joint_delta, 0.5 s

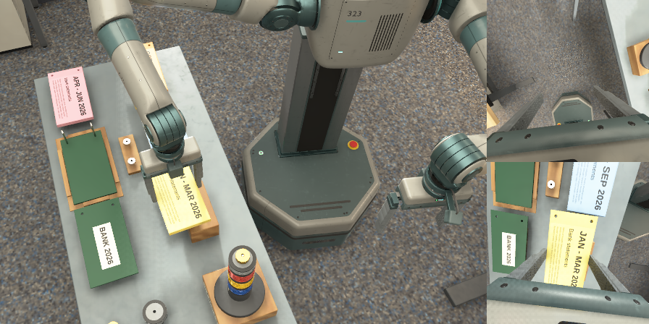R joints -14 113 -4 116 103 -63 10, 438 -535 920, 1 1 -100, -26 97 0, 105. L joints 85 6 -62 79 79 -115 70, 639 -27 1026, 0 0 -100, 0 -100 0, 128. Torso joints 656. Base. Camera 1058 -482 1986, -54 10 -84, 12 99 4

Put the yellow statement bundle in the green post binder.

R736511210440538513324490 L501500500499500500499500 B500500500
